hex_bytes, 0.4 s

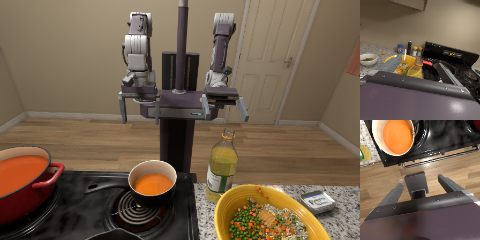R -130 342 619, 0 100 0, -100 0 -2, 110. L 160 260 523, -1 18 -98, -100 0 1, 110. Camera 545, 2 47 88, 100 -5 0

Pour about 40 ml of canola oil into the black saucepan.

7FD7FE9CC8008008000006387FE852800800800000
